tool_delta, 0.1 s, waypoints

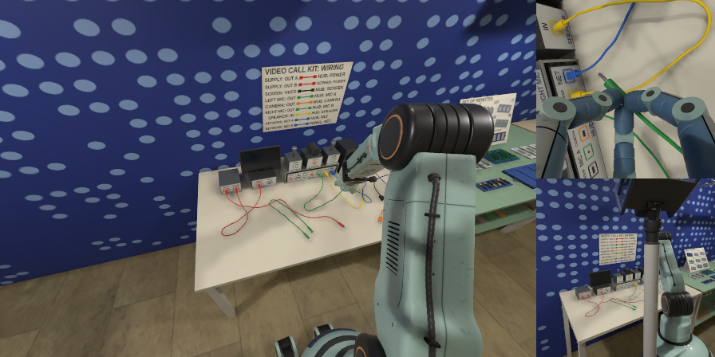R 367 610 587, 30 80 52, -49 60 -63, 2, tips 0 -12 146, 7 3 143, -7 2 143. Base. Head -14 44. Camera 731, 0 69 72, 100 0 0

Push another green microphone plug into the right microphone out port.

R496473510496483492498t500501500i493499496m508498496 B500500500 E503502
